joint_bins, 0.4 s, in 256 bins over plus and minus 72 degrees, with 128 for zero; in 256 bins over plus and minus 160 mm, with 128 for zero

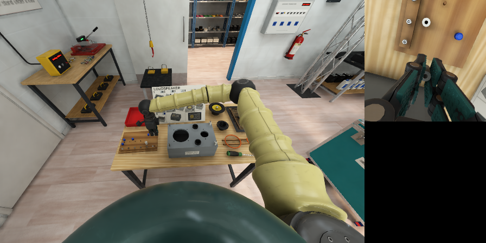R joints 88 15 77 101 -95 -77 -2, 643 141 112, 1 0 -100, 100 -1 1, 10. Torso joints 756. Base. Head -5 48. Camera 129 -7 782, 67 -6 -74, -9 -100 0

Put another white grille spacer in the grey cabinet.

137 140 133 135 137 122 121 0 123 128 128 128 128 128
